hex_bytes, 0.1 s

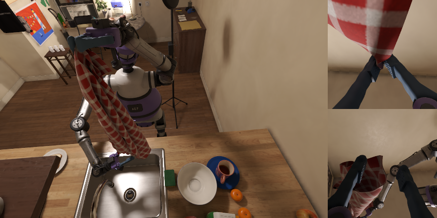R -255 833 349, 88 -29 37, -39 0 92, 55. L -200 152 320, -20 -31 -93, 98 0 -21, 2. Camera 1004, -5 78 63, 100 6 0

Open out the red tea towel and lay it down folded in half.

8017FE810800800800723800800800800800800FFF
